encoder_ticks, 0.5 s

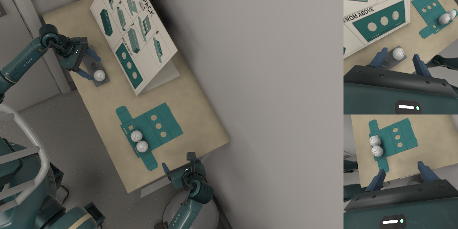R joints 13 42 -5 102 -104 84 -51, 460 -264 87, 25 59 -77, 92 -39 -1, 88. L joints 20 23 -5 101 -122 91 -45, 495 190 91, 28 -58 -76, -89 -45 1, 70. Torso joints 464. Base. Camera 181 -340 1478, 27 14 -95, 68 -73 8
2197,2524,1989,3204,869,3001,1467,88,2272,2314,1990,3197,665,3083,1535,70,464,0,0,2048

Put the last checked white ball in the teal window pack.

2198,2524,1989,3204,869,3000,1467,88,2264,2312,1989,3183,657,3066,1525,70,464,0,0,2048
